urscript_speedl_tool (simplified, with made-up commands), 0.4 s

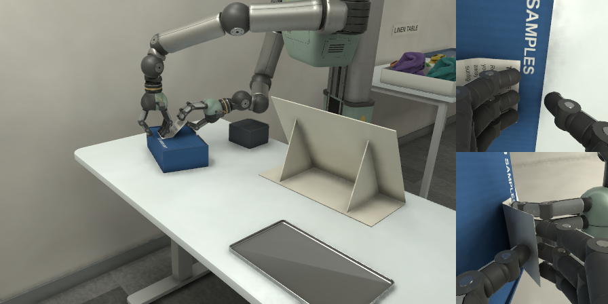R -153 481 1452, -91 22 -36, -22 -97 -6, 2, tips 0 -10 144, 23 13 146, 0 10 147, -23 11 146. L -249 512 1409, 0 100 0, -93 0 -37, 24, tips 0 21 145, 23 -20 146, 0 -20 147, -23 -20 147. Base. Camera 1361, 1 38 92, 100 -2 0

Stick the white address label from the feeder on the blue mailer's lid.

right: speedl(in_tool([-0.002, -0.009, -0.052, 0.00, 0.00, 0.00]), a=5)
right: rq_move(215)
right: set_thumb([0.000, -0.018, 0.003])
right: set_index([0.000, 0.000, 0.003])
right: set_middle([0.000, 0.007, 0.000])
right: set_ring([0.000, 0.004, 0.001])
left: speedl(in_tool([0.000, 0.000, 0.000, 0.00, 0.00, 0.00]), a=5)
left: rq_move(204)
left: set_thumb([0.000, 0.000, 0.000])
left: set_index([0.000, 0.000, 0.000])
left: set_middle([0.000, 0.000, 0.000])
left: set_ring([0.000, 0.000, 0.000])
set_base([0.000, 0.000, 0.000])
